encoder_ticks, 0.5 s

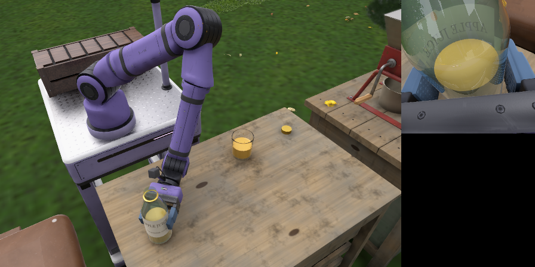R joints -39 54 -28 134 -119 62 14, 755 -102 77, 70 -69 -17, -70 -71 -1, 70. Camera 1242 -205 809, -67 35 -66, 50 87 -4
1600,2660,1732,3567,697,2753,2211,70

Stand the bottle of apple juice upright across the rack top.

1602,2673,1737,3561,701,2755,2215,60
